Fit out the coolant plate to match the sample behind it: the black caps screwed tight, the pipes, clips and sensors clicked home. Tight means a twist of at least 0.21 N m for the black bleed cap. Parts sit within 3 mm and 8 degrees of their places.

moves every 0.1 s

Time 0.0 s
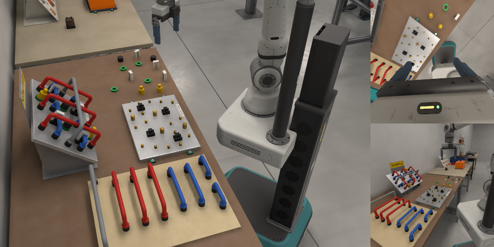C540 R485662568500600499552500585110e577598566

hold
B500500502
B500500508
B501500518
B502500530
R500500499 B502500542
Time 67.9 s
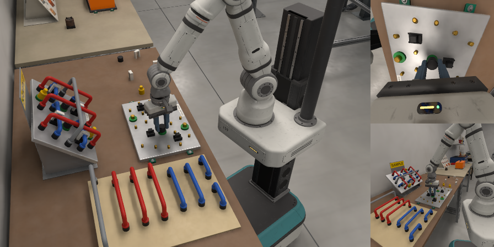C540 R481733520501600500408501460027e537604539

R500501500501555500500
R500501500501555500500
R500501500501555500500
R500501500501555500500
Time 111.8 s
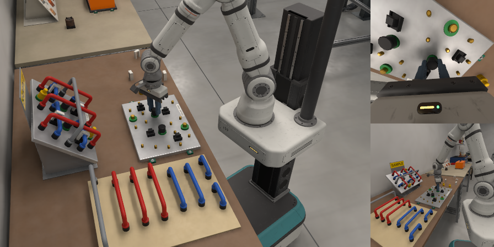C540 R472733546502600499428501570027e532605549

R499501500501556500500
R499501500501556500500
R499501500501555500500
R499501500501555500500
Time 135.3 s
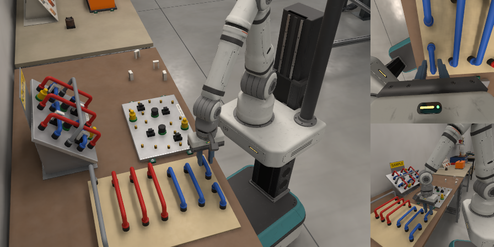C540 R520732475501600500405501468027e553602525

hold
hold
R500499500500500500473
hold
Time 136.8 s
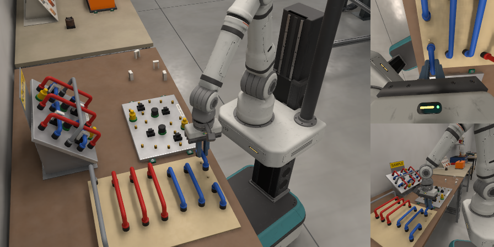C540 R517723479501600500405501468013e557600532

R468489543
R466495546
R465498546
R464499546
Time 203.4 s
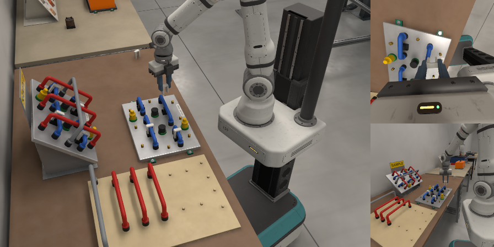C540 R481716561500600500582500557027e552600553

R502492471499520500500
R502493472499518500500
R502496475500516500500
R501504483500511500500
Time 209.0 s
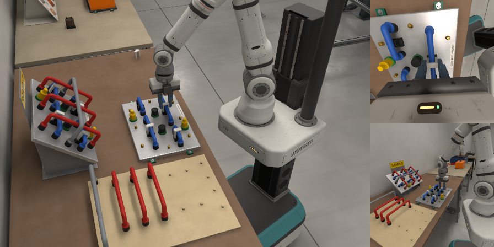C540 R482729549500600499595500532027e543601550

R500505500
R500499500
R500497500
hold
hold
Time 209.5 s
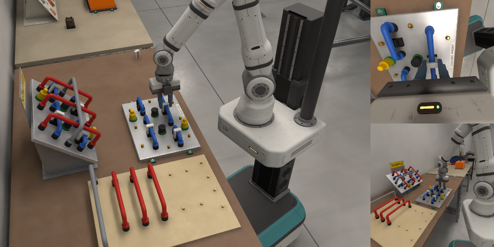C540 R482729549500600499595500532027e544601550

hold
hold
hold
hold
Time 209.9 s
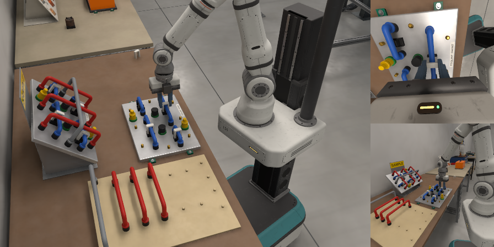C540 R482728549500600499595500532027e545601550

R500495500
R500490500
R500484500
R500481500
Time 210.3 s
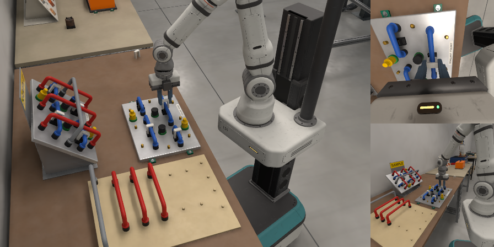C540 R482724549500600499595500532027e547600550

R500482500
R500487500
R500493500
hold
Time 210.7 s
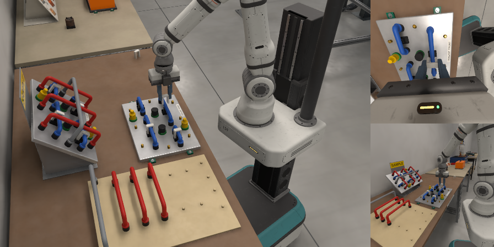C540 R482719549500600499595500532027e552600550

hold
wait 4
R500506500
R500512499
R500517499
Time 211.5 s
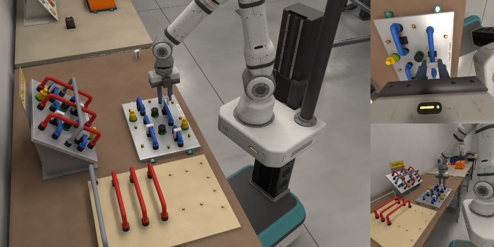C540 R482722549500600499595500532027e550600550

R500519500
R500518500
R500517500
R500514500
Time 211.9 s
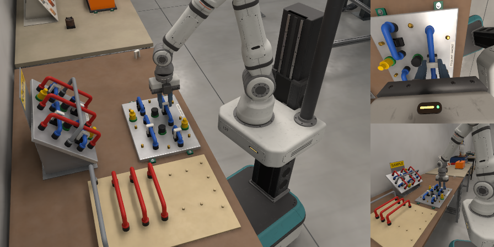C540 R482729549501600499595500532027e544601550

R500511500
R500510499
hold
hold
R500505499500500500510
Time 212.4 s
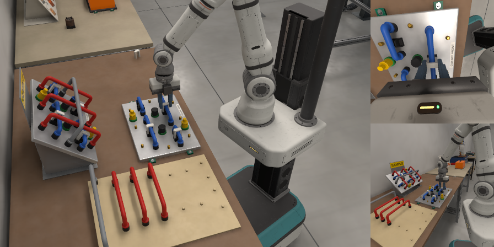C540 R482729549500600499595500532027e543601550

R500501500500500500509
R500500500
hold
hold
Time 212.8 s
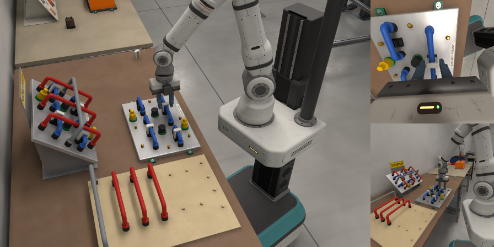C540 R483729549500600499595500532036e544601550

hold
hold
hold
R500494500
R500489500
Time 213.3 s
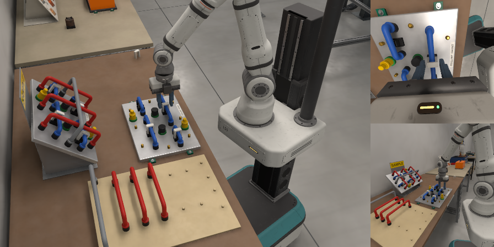C540 R482728549500600499595500532036e545601550

R500485499
R500486499499500499500
R500491500
hold
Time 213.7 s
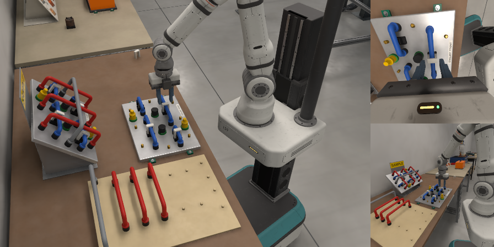C540 R483723549501600498595500532036e548600550

hold
R500500500500500500464
hold
hold
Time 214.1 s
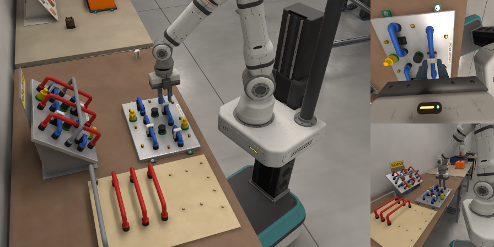C540 R483723549501600498595500532020e549600550

hold
hold
hold
hold
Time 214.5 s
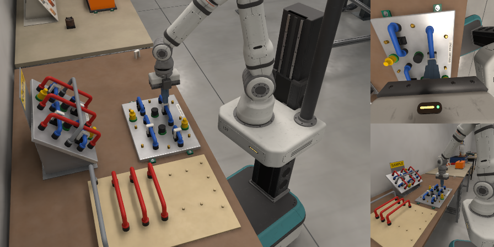C540 R483723549501600498595500532000e549600550

hold
R500505500
R500510500
R499513500
R500512500
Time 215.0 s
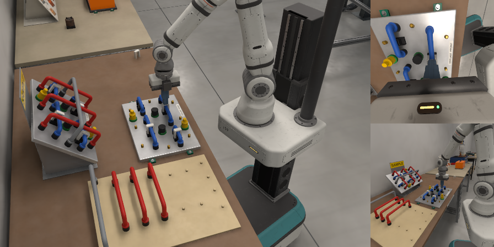C540 R483725549501600498595500532000e547600550

R500513500
hold
hold
R500508500
R500504500
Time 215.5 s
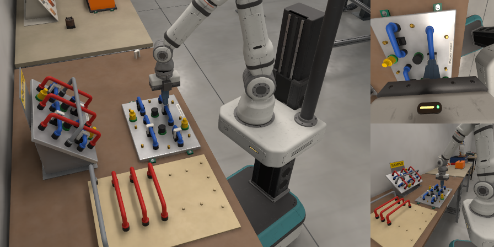C540 R483725549500600499595500532000e547601550

R500499500500500500500
R500494500500500500540
R500494500500500500540
R500496500500500500540
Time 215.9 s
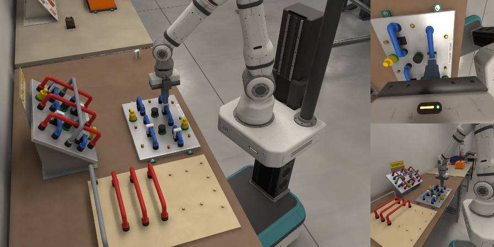C540 R483723549501600499595500532000e548600550

R499499500500500500540
R499500500500500500534
R500500500
hold
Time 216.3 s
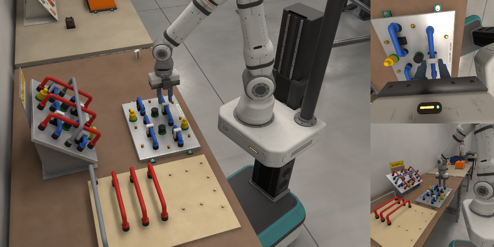C540 R482723549501600499595500532035e548600550

hold
hold
hold
R500506500
R500511500
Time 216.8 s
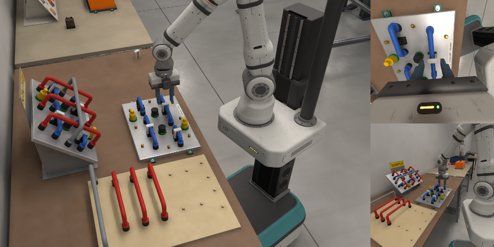C540 R482724549501600499595500532042e548600550

R500514500
R500513500
R500509500
hold
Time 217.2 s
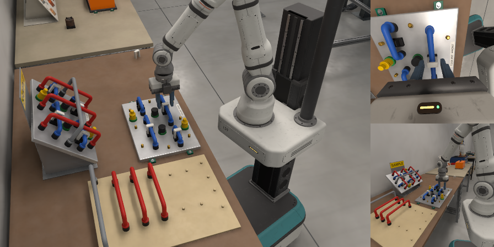C540 R482729549501600499595500532042e544601550

hold
R501499500500500500460
hold
R500500500
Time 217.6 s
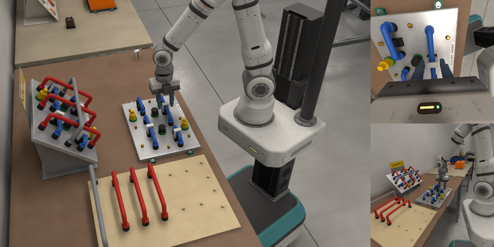C540 R483729549501600499595500532035e544601550

hold
hold
hold
hold
hold
R500499500
R500498500
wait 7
R499499500500500500510
R499500500500500500509
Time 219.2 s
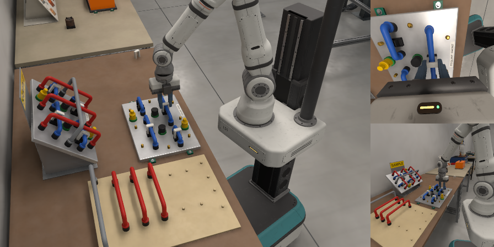C540 R483729549501600499595499532027e544601550

hold
hold
hold
R501500500
hold
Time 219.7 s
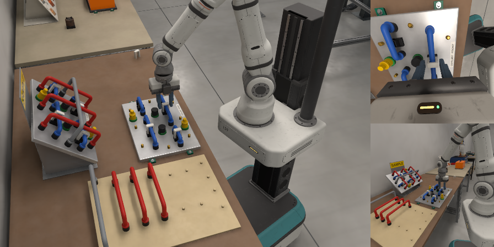C540 R482729549501600499595499532036e544601550

hold
R500491500
R500481501
R499471505500499500500
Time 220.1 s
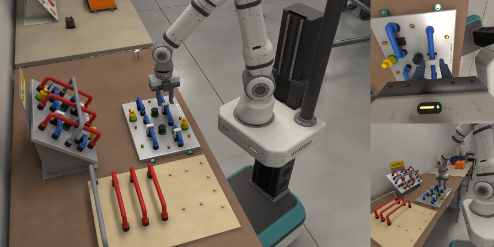C540 R482724549501600499595500532036e547601550

R496469512
R489477528500497500500
R484489544500495500500
R481498554500494500500
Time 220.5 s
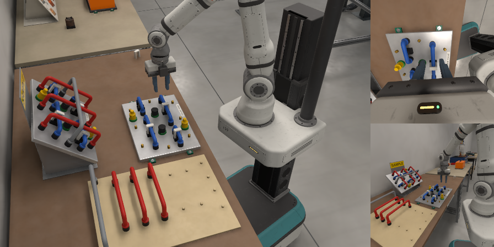C540 R477716562501600498593500537036e550600552

R481502556500494500505
R481504556501494500500
R480504556501494500500
R480504555501494500500
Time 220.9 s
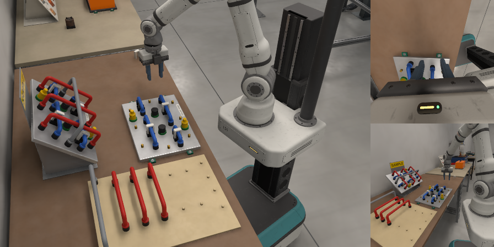C540 R469717585501600498590500544041e540603560

R480504555501494500500
R480505556501493500500
R480505556501493501500
R481504555501494501500
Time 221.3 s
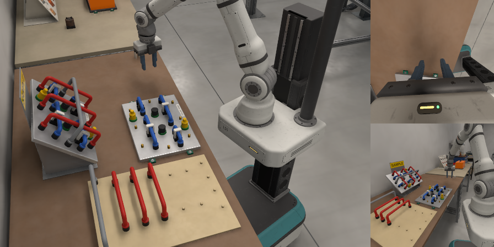C540 R461719607500600498585501553041e530609571

R481504555501494500500
R480504555501494500500
R480505555500494500500
R481504555500494501500
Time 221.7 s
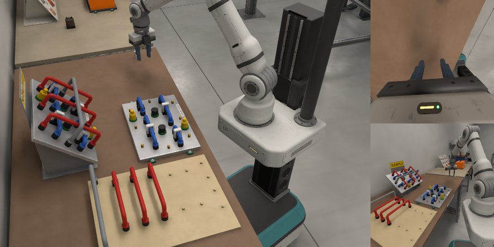C540 R452720630501600498580501560041e521618583

R481504555501494501500
R480504555501494500500
R480504554501494500500
R481505553501494500500
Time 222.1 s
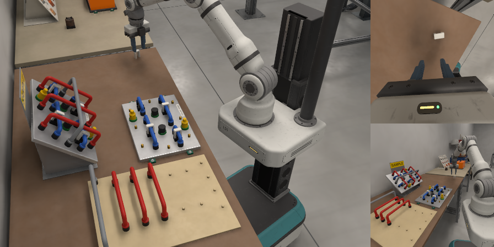C540 R444722652500600498575501567041e512631597

R483506549501495501500
R488510534
R493514518500498500500
R498514506
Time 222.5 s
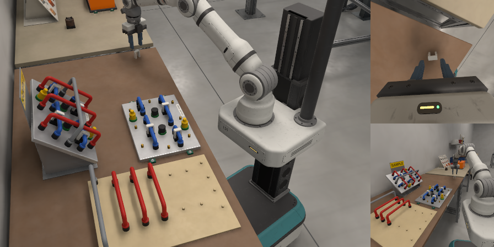C540 R439726664500600498571501570041e507644606

R499512502
hold
R500502500
hold
hold
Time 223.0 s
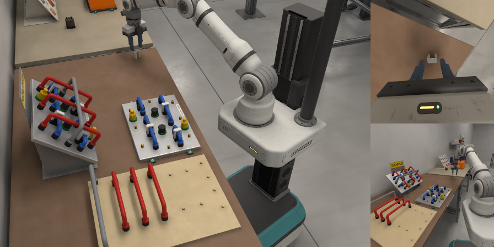C540 R439728665500600499571501570041e506646607

R500507499
R500514499500499500500
R500517500
R500514500
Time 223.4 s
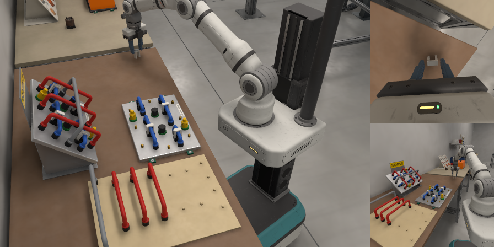C540 R439733665500600499571501571041e506648607

R501508500
hold
R500500500
R500499500500500500460
hold
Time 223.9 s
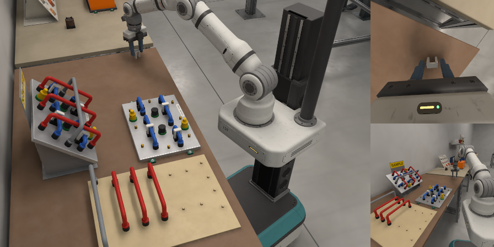C540 R439735665500600499571501571041e505648608

hold
R500500500
hold
hold
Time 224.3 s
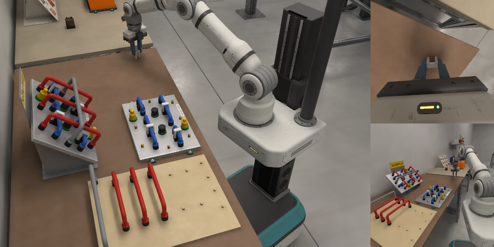C540 R439735665500600499571501571027e505648608

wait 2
R500494500
R500487497
R502484484500502501500
R504486469500504500500
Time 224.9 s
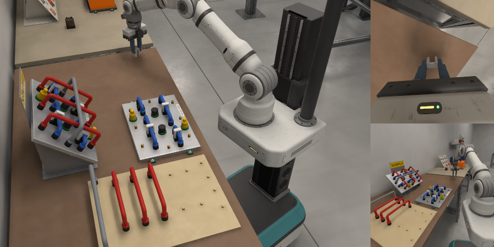C540 R439731662500600499572501570027e507645606

R506488456501505500500
R507490449500505500500
R508491445500506500500
R508491445499507500500
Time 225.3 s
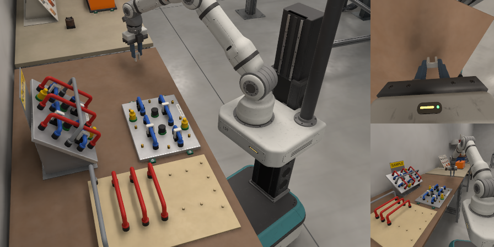C540 R443727643500600500577501564027e511630594

R507490445499507499500
R508490445499507499500
R508490445500506500500
R508491445500506500500
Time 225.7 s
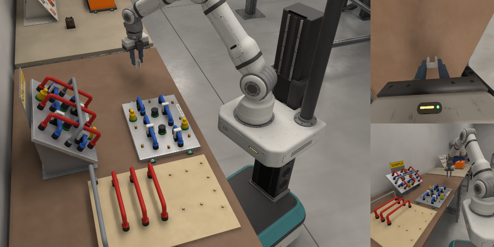C540 R446723620500600500583500556027e516619581

R508491445499507500500
R507491445499507500500
R507490445500506500500
R508490444500506500500
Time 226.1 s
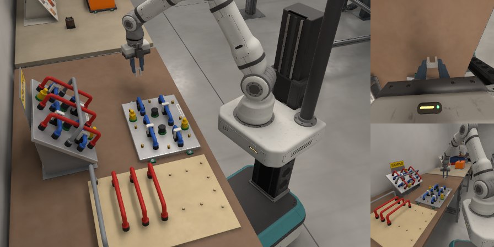C540 R450720597500600500588500548027e523612569

R508491444499507500500
R508491445499507500500
R508491446499507499500
R507491446499506499500
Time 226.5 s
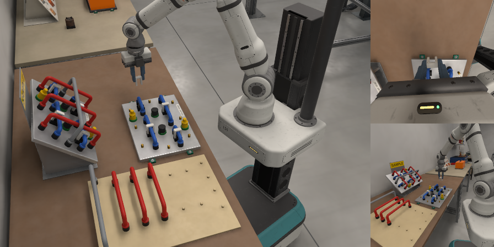C540 R454716575500600500592500539027e529607559

R507492447499506500500
R507495452500506500500
R505502467
R502510484499502500500
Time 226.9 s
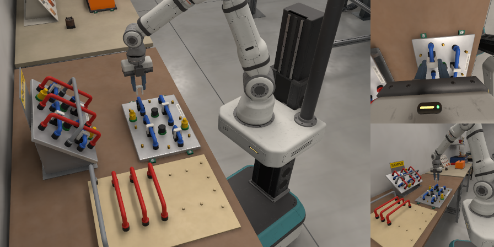C540 R457714556501600500595499532027e533605552

R500513495
R500511499
R500506500
hold
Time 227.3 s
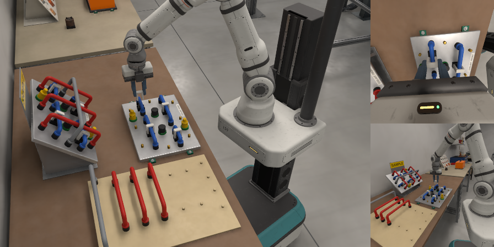C540 R457719555500600499595500532027e531606552

R500500500
hold
hold
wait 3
R500505500
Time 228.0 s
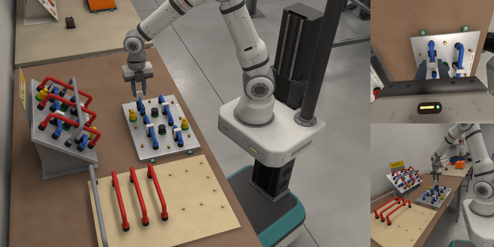C540 R457719555500600499595500532027e531606552

R500511500
R500517500
R500519500
R500519500
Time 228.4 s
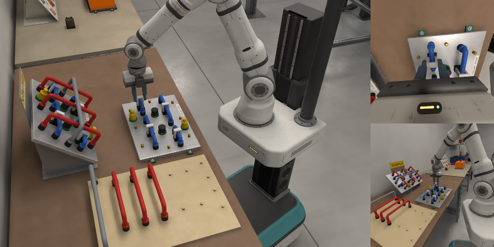C540 R457726555500600499595500532027e528607552

R500516500
R500514500
R501510500
R500510500
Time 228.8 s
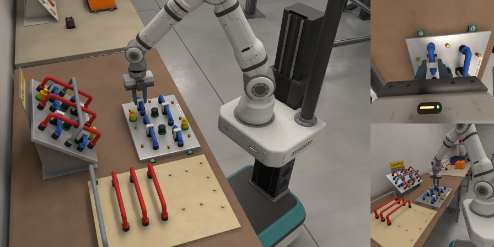C540 R457729555500600499595500532027e525609552

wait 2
R500503500
R500497500
R500496500
hold
